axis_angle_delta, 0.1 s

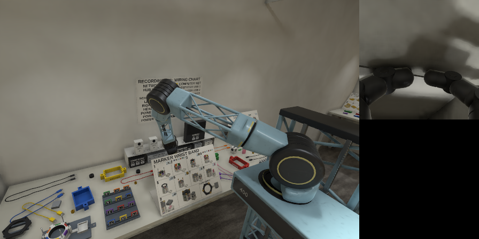R 140 -571 808, -23 26 -94, -92 -37 12, 13, tips 0 -19 158, 30 124 157, 0 17 160, -30 123 159. Base. Camera 591 241 1636, -42 -82 -39, -90 44 5

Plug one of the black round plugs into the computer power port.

position: -0.1 1.3 -0.1; rotation: 0.23 0.93 0.29 0.2; gripper: 1.5; thumb: 0.0 -0.2 0.2; index: 0.0 0.0 0.0; middle: 0.0 0.0 0.0; ring: 0.0 0.3 -0.4
base: 0.0 0.0 0.0
